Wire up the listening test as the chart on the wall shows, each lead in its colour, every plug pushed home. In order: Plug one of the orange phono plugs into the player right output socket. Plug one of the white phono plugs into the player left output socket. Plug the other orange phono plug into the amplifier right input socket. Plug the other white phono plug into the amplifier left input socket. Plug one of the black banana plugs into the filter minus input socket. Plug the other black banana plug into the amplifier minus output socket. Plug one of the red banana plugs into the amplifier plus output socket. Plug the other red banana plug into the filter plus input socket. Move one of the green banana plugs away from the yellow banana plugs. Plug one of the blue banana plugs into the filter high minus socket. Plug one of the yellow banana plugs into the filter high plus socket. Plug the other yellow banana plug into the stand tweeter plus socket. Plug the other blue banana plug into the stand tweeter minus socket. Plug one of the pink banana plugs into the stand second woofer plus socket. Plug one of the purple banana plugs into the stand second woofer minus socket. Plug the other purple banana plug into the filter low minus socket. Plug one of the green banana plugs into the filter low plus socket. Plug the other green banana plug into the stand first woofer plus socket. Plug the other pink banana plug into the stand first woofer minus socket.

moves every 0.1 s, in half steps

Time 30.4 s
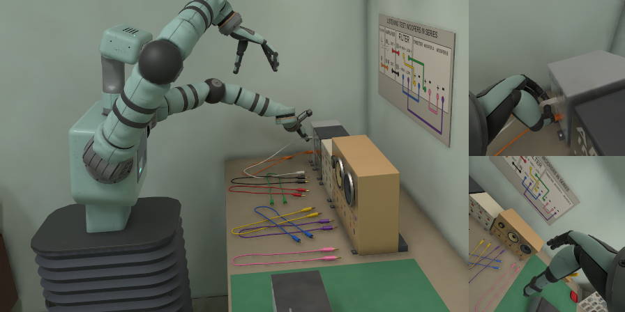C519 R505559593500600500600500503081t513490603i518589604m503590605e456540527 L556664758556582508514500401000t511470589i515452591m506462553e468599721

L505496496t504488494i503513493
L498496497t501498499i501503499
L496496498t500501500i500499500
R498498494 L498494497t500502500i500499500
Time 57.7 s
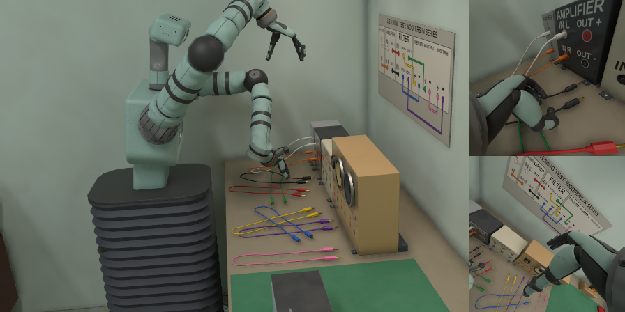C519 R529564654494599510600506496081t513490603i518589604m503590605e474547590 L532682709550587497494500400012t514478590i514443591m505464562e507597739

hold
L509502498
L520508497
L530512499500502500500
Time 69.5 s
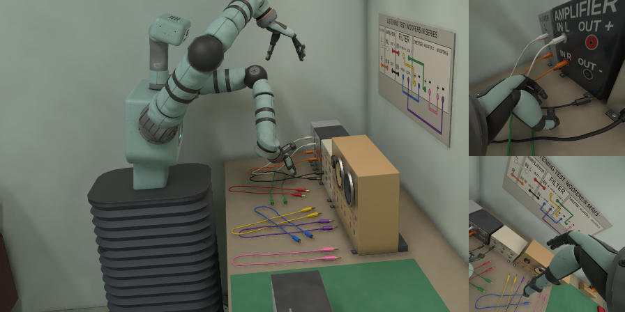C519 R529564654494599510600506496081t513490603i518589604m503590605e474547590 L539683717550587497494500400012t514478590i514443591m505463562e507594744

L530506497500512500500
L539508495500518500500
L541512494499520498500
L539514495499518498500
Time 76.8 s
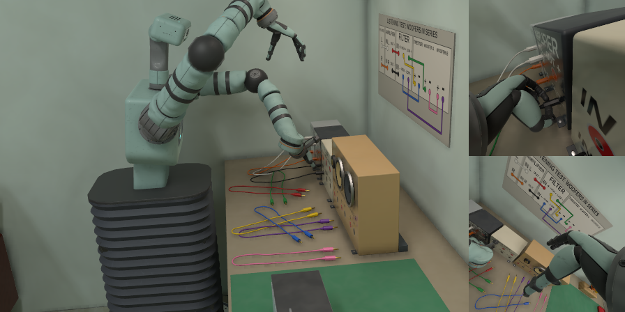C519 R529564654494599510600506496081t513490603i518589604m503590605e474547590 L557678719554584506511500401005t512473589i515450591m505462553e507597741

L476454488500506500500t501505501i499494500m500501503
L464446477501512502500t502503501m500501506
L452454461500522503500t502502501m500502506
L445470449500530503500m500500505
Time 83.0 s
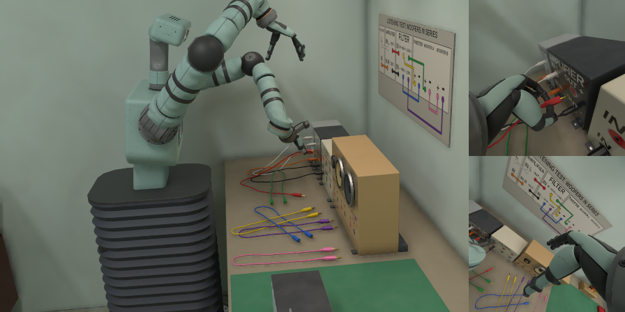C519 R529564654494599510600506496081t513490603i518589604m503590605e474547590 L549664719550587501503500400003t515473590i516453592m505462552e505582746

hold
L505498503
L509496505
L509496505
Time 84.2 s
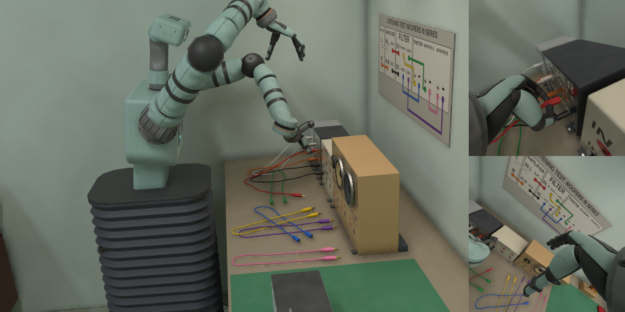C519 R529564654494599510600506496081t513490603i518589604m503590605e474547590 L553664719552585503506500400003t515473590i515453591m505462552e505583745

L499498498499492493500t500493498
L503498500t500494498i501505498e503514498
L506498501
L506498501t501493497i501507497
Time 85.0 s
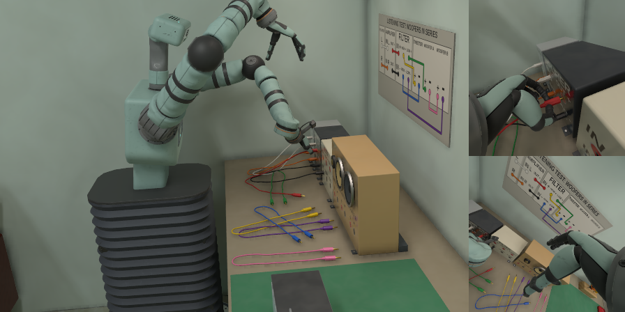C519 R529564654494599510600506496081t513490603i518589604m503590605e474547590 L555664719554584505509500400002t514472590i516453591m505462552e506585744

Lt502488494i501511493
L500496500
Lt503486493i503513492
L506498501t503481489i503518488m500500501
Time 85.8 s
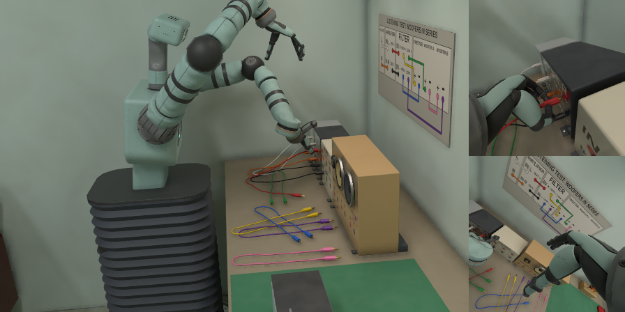C519 R528563654494599510600506496081t513490603i518589604m503590605e474547590 L556664719554584505509500400002t512471590i515453592m505462553e506585744

L516498500
L518498501
L514498502
hold
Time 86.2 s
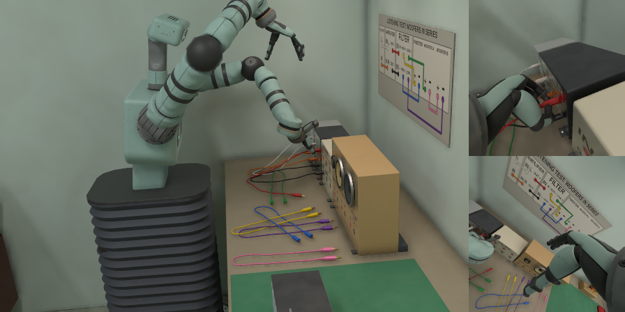C519 R528563654494599510600506496081t513490603i518589604m503590605e474547590 L557664719554584505509500400001t512471590i515453592m505462553e506586744

hold
hold
L506498501t504485492i503515490
L498498501t501495498i501506497
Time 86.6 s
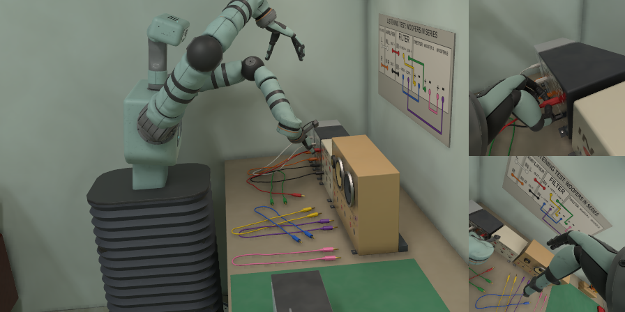C519 R529563654494599510600506496081t513490603i518589604m503590605e474547590 L557664719554584505509500400002t512471590i516453592m505462553e506586744

L496498501t500501500i500499500
L497494500t500501500
L493482498t500502499i500498500
L485470494500502500500t500502500i500498500
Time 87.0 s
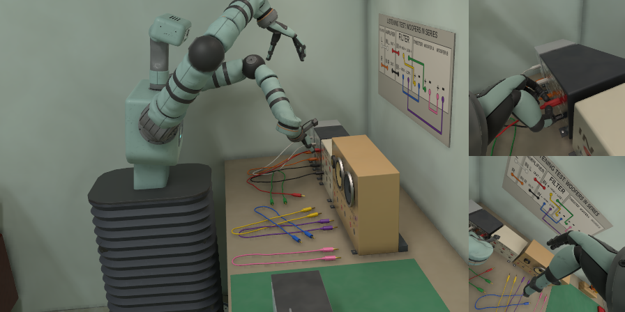C519 R529564654494599510600506496081t513490603i518589604m503590605e474547590 L556662719554584505509500400005t512473590i515450592m505462553e505584744

L468466479501510502500t500505500i499493500m500500501
L452468461500518503500t501504501i499493500m500501504
L440490443500526503500t502503501m500502506
L433516431500532503500m500501506
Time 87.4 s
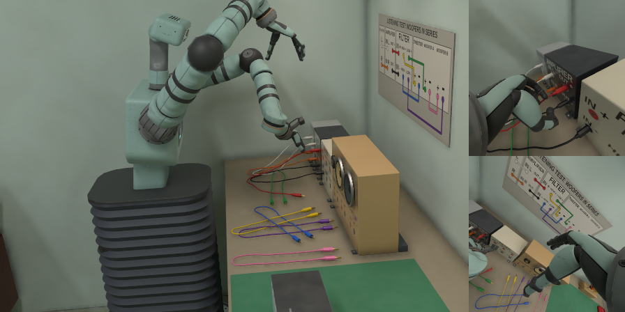C519 R529563654494599510600506496081t513490603i518589604m503590605e474547590 L545659708553585496492500400011t513477590i514444592m505464558e504578742

L435534427501534504500m500500505
L438542427501532504500
L440550430500532503500m500500502
L444554435500530503500
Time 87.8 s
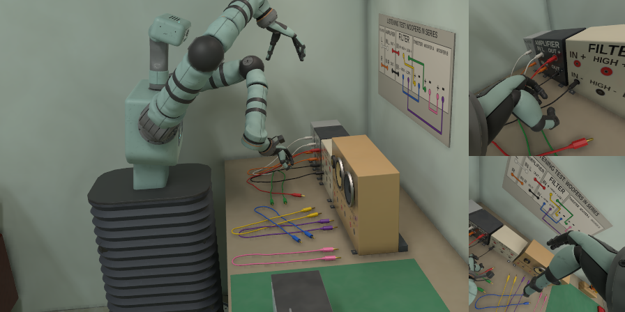C519 R529564654494599510600506496081t513490603i518589604m503590605e474547590 L532670691549586484468501405012t514478591i514443592m505463562e504583730

L455556449500524503500m500500501e499550460
L467554465500518503500e500550474
L480546480498512501500
L492532493
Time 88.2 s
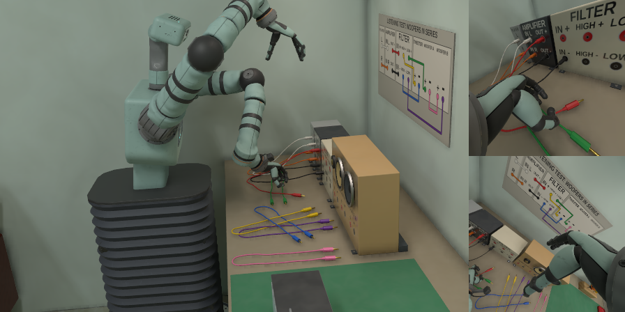C519 R529564654494599510600506496081t513490603i518589604m503590605e474547590 L526681684545586479457500410012t514478591i514443592m505463562e503593723

L497514500
hold
hold
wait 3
L498496504
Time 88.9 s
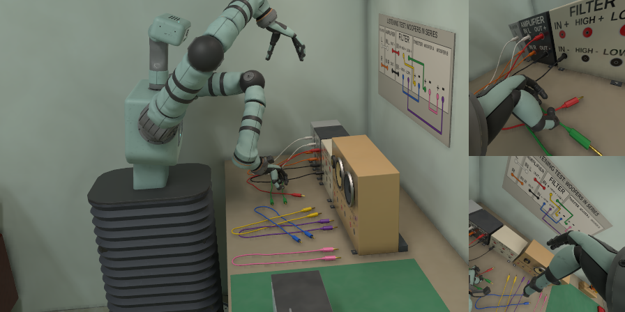C519 R529564654494599510600506496081t513490603i518589604m503590605e474547590 L526682684545586478457500410012t514478591i514443592m505463562e503595722

hold
hold
hold
L508502497
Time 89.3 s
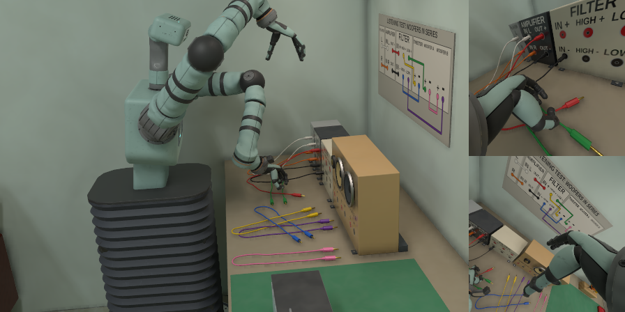C519 R529564654494599510600506496081t513490603i518589604m503590605e474547590 L526682684545586478457500410012t514478591i514443592m505463562e503594722

L518508491500502500500
L529514488
L533518487
L525520490
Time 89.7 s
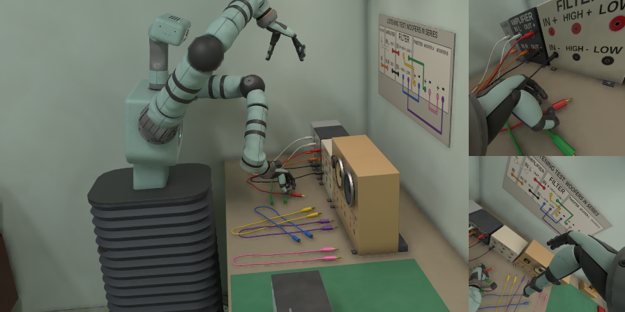C519 R529564654494599510600506496081t513490603i518589604m503590605e474547590 L532686681545587478456500410012t514478591i514443592m505463562e503598721

L515522493
L506518498500502500500
L501510502
L498504501
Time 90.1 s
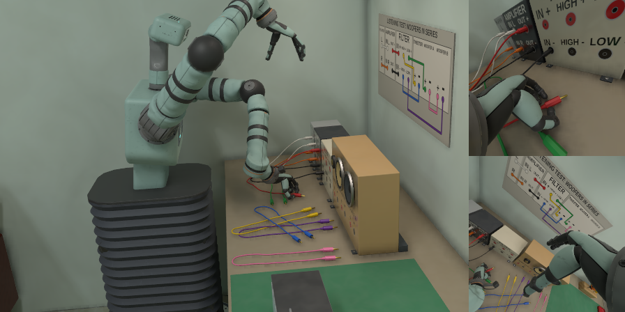C519 R529564654494599510600506496081t513490603i518589604m503590605e474547590 L534690680545587478456500410012t514478591i514443592m505463562e503602720

hold
hold
Lt500498500i500503500
Lt500495500i500505500
hold
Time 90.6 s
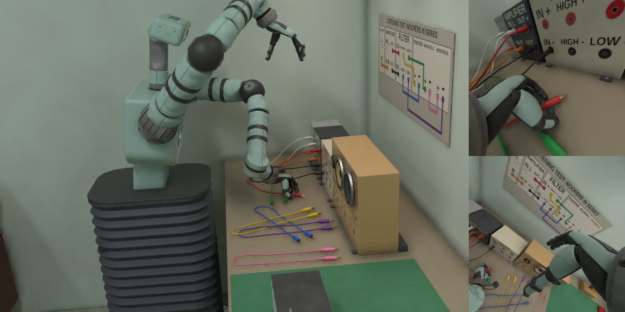C519 R529564654494599510600506496081t513490603i518589604m503590605e474547590 L534690680545587478456500410010t514476590i515445592m505463562e503603720

Li500505500
Li501505500
Li501505500
Lt500502500
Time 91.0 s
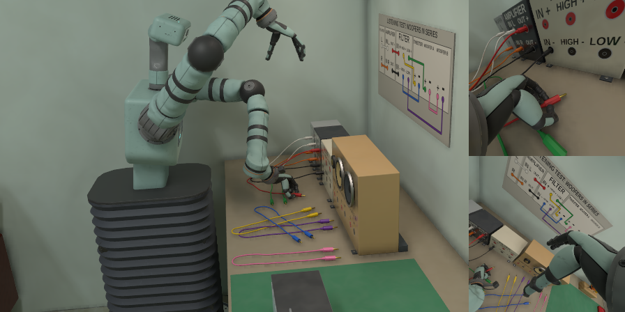C519 R529564654494599510600506496081t513490603i518589604m503590605e474547590 L534690680545587478456500410004t515473590i515451592m505463562e503603720

Lt500498498i500503498m500500499
Lt500493496i501507495m500500497
Lt501490496i502508495
Lt501495498i501504498m500500497
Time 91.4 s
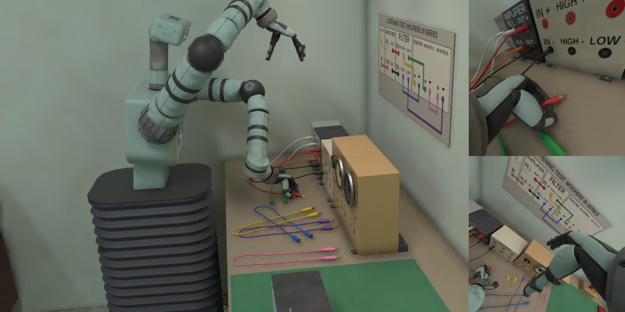C519 R529564654494599510600506496081t513490603i518589604m503590605e474547590 L534691680545587478456500410002t515472589i516453590m505463560e503603720

Lt501496499m500500497
hold
Lm500500497
L498496501
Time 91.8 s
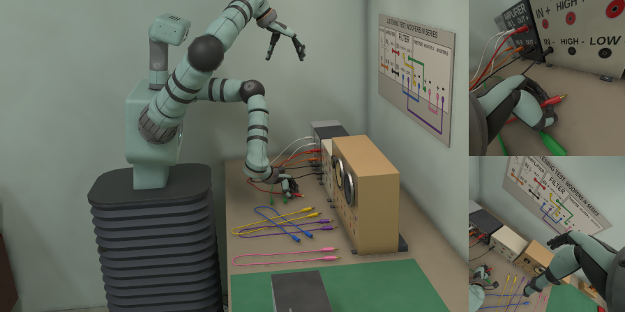C519 R529564654494599510600506496081t513490603i518589604m503590605e474547590 L534691680545587478456500410003t515472590i516452591m505463557e503603720

L498484501
L500470503499498498500m500500498
L502452509500494500500
L504438518500488500500
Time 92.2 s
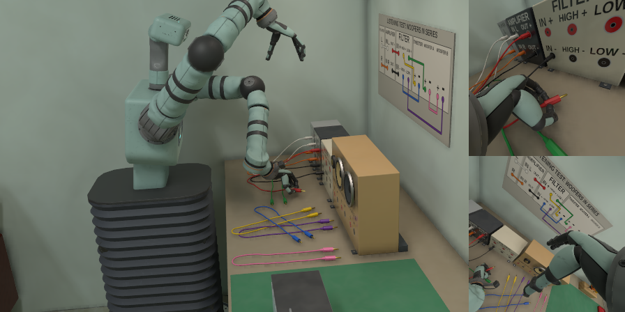C519 R529564654494599510600506496081t513490603i518589604m503590605e474547590 L534684680545587479458500409003t515472590i516452591m505463555e503598721

L507434528500480500500t501495498i501505498m500499498
L512436539500474500500t501493497i501506497
L516444540500470500500t501492497i501507497
L518452542501468502500t501491496i501508496
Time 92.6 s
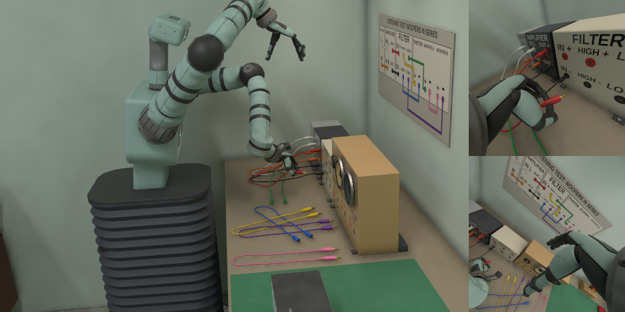C519 R529564654494599510600506496081t513490603i518589604m503590605e474547590 L537671688549586487475499403003t515472590i516452591m505462553e504588726

L520458542501468502500t501490495i501509495
L525466542502470499500t501492496i501508496
L533476535502474499500t501495498i501505498e504504515
L538486529500480500500t501496498i501504498
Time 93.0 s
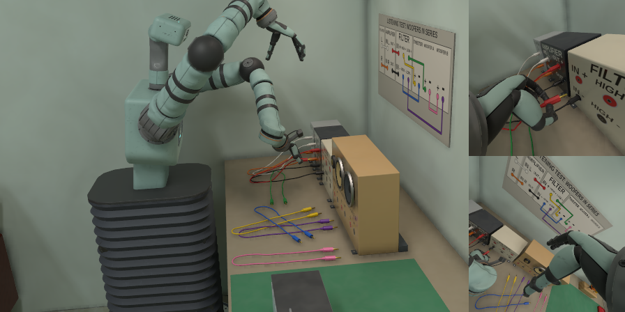C519 R529564654494599510600506496081t513490603i518589604m503590605e474547590 L544664697550587499497500400002t515472590i515452591m505462553e504585730

L533496520500488500500i501505498
L525502509t501494498i501506497
L512500503t501495498i501505497
Li501504498
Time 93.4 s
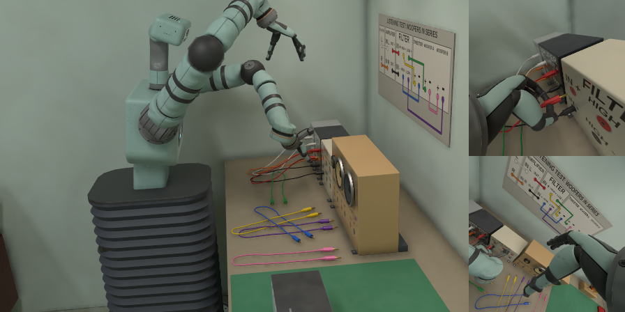C519 R529564654494599510600506496081t513490603i518589604m503590605e474547590 L550665699549587501503500400003t515472590i516452591m505462553e504587730

hold
hold
L502498503
L508500504
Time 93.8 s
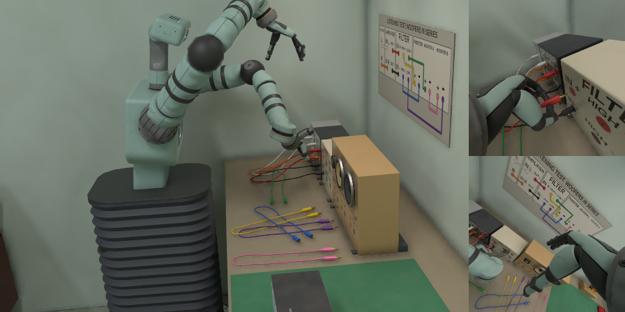C519 R529564654494599510600506496081t513490603i518589604m503590605e474547590 L550664699550587501502500400003t515472590i516452592m505462553e504587730

L508500504
L507498502
L504496502
L504496502
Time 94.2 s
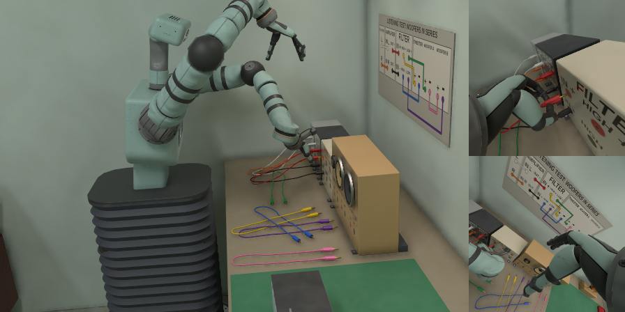C519 R529564654494599510600506496081t513490603i518589604m503590605e474547590 L552665699550587501502500400003t515472590i516452592m505462553e504588730

L505498503
L505498503
L506496501
L506496501
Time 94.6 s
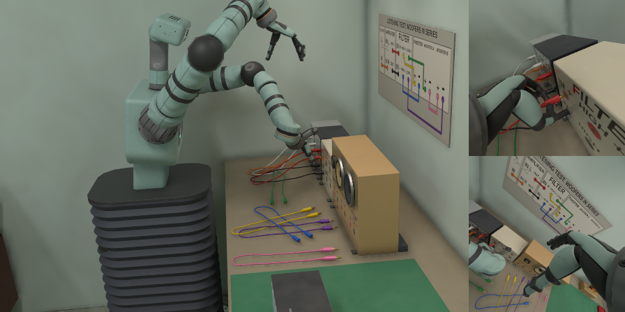C519 R529564654494599510600506496081t513490603i518589604m503590605e474547590 L554665700550587501502500400003t515472590i516452592m505462553e504588730

L507498502i501505497
L510498503t501494498i501507497
Lt502493497i501508496
Lt502491496i501509495
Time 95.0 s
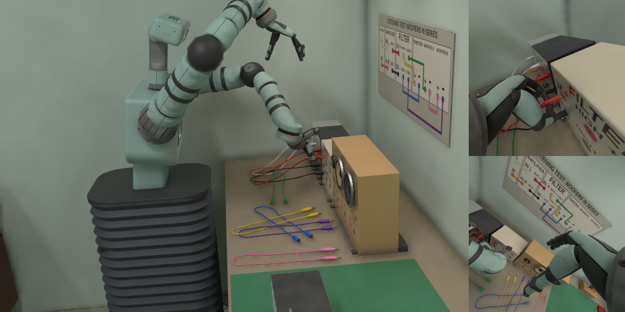C519 R529563654494599510600506496081t513490603i518589604m503590605e474547590 L555665700550587501502500400003t515472590i516452591m505462553e504589729

Lt501490496i501510494
Lt502489495
Lt502487494i502512492
L501496502t503482490i503517488
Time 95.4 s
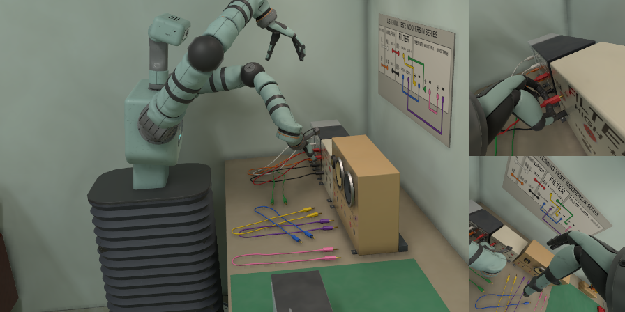C519 R529564654494599510600506496081t513490603i518589604m503590605e474547590 L555665700550587501502500400002t515472589i516453591m505462553e505589729

L503496500
L506496501t503481489i504518488
L507496502
L510496503
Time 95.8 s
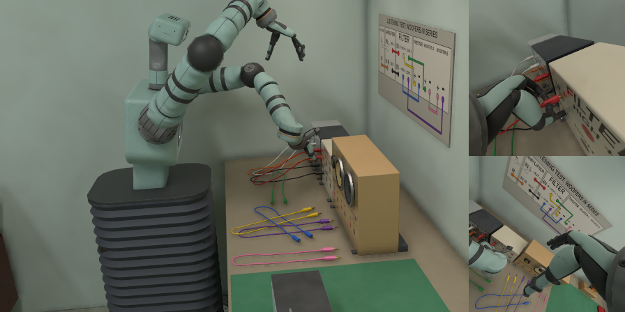C519 R529563654494599510600506496081t513490603i518589604m503590605e474547590 L555665699550587501502500400001t515471589i516453591m505462553e504589729

L512496503
L514496505
L515498503
L518498504
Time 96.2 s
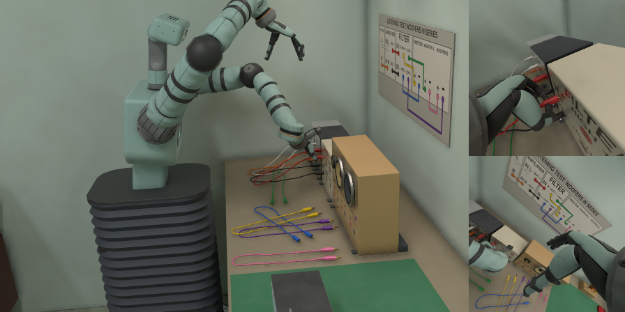C519 R528563654494599510600506496081t513490603i518589604m503590605e474547590 L557665700550587501502500400001t514471589i515453591m505462553e504590729

L518498504
hold
hold
hold
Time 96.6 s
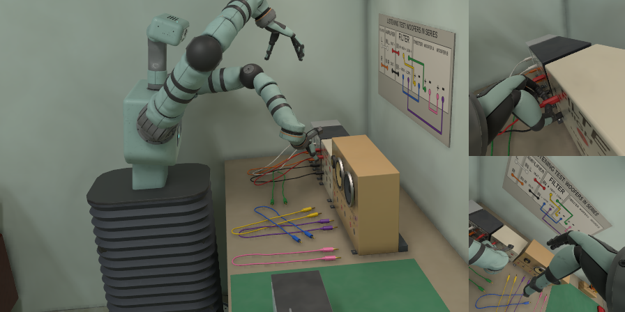C519 R528563654495599510600506496081t513490603i518589604m503590605e474547590 L557665699550587501503500400001t513471589i515453591m505462553e504590728

L504498502t503486493i503515491
L498496501t501495498i501506498
L498496501t500501500i500500501
L497496500t500501500i500499500
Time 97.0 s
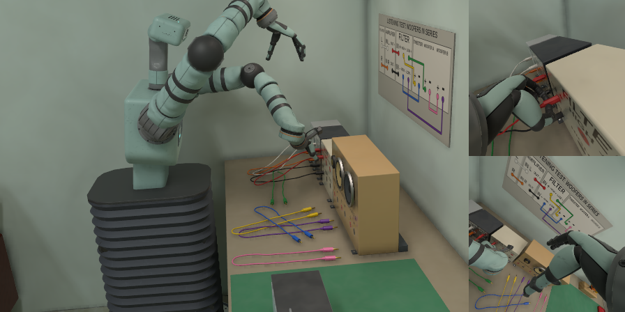C519 R529564654494599510600506496081t513490603i518589604m503590605e474547590 L557665699550587501502500400003t513472590i515452592m505462553e504589729

L493484501t500501500i500498500
L487470500500504503500t500502500i500498499
L479464496499514506500t499506500i499494499m500500501
L474468490500522510500t500504501m500501505
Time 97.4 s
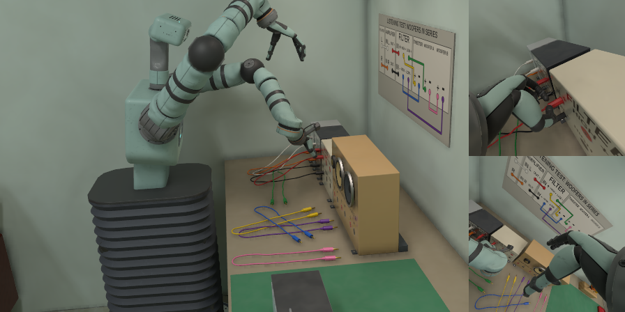C519 R529564654494599510600506496081t513490603i518589604m503590605e474547590 L555660698548588499497500400007t513475590i515449591m505462553e504584731

L473478488503526513500i499495500m500502506
L473488485501530514500t501500500m500501506
L475496484501532514500t501500500m500500505
L478500484504532515500
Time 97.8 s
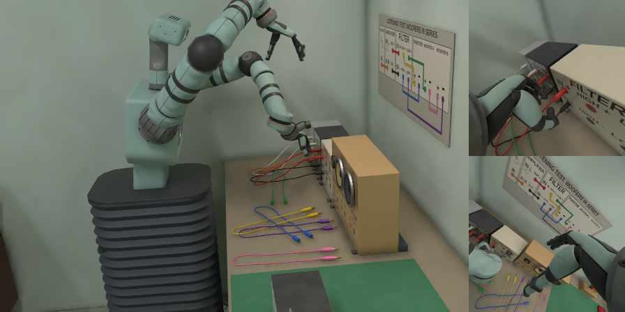C519 R529564654494599510600506496081t513490603i518589604m503590605e474547590 L549658695537592490475500403011t514477590i514444591m505464560e503579734

L479502483505532513500m500500503
L479504483505532513500
L478506484505532513500
L476506483505532513500
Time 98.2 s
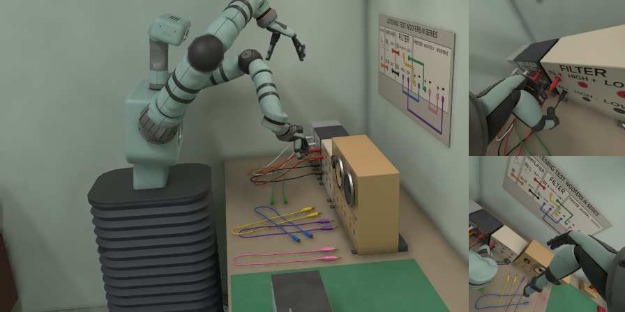C519 R529564654494599510600506496081t513490603i518589604m503590605e474547590 L544659691525596487452501412011t514477590i514444591m505464562e503578735

L478508482508532514500
L479510483510530513500
L479510483509530511500e503510500
L479510483509532511500e503510500
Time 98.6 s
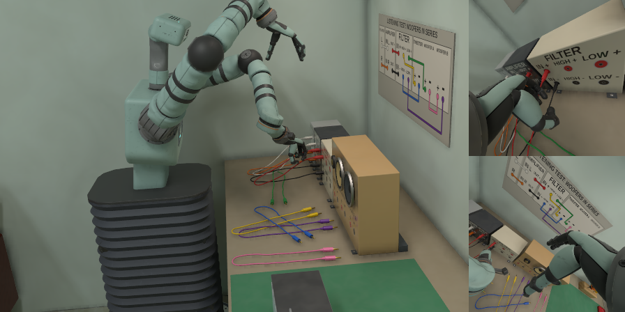C519 R529564654494599510600506496081t513490603i518589604m503590605e474547590 L539662686512599489432501427011t514477590i514444591m505464562e503578734

L479512483510532510500
L478512482510532510500
L480514480510532510500
L480514480512532509500
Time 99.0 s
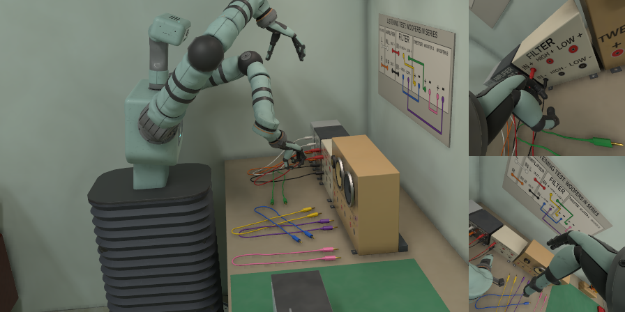C519 R529564654494599510600506496081t513490603i518589604m503590605e474546590 L535665683504600495418500443011t514477590i514444591m505464562e503579731

L478514482512532506500
L478516482512532506500
L478518482512532506500
L478518482514532505500
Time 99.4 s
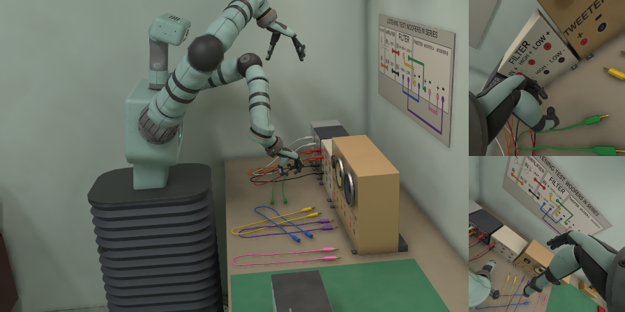C519 R529564654494599510600506496081t513490603i518589604m503590605e474546590 L531669678498600505406500465011t514477590i514444591m505464562e502580726

L478522482515532503500
L478526482512532503500
L480530485511526501500
L482532486510522500500
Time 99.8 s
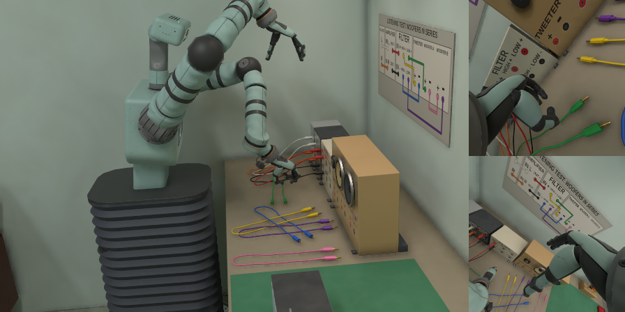C519 R529564654494599510600506496081t513490603i518589604m503590605e474546590 L526675674498599516401500489011t514477590i514444591m505464562e501583720

L488530491506516501500
L493524498503508500500
L496514501
hold
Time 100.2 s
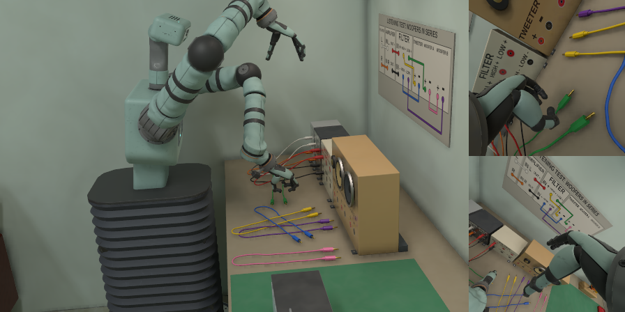C519 R529564654494599510600506496081t513490603i518589604m503590605e474546590 L524682672500598521400500499011t514477590i514444591m505464562e500587717

hold
hold
L499506498
L500518497500498500500
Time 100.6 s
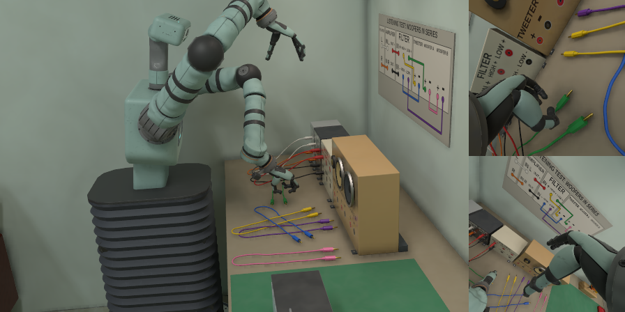C519 R529564654494599510600506496081t513490603i518589604m503590605e474546590 L525684672500598521400500499011t514477590i514444591m505464562e500588716

L499526498500496500500
L499528498
L497522500
L497514500
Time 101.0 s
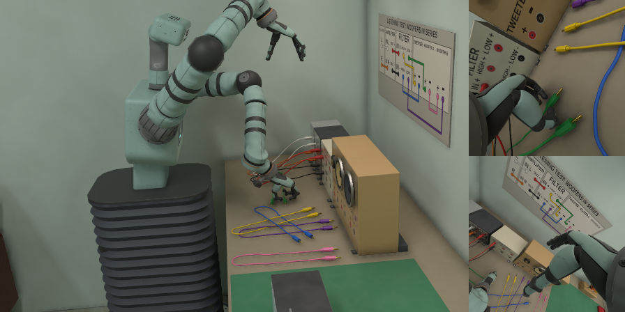C519 R529564654494599510600506496081t513490603i518589604m503590605e474546590 L524690671499598521400500497011t514477590i514444591m505464562e500593714

L498504501
hold
hold
hold
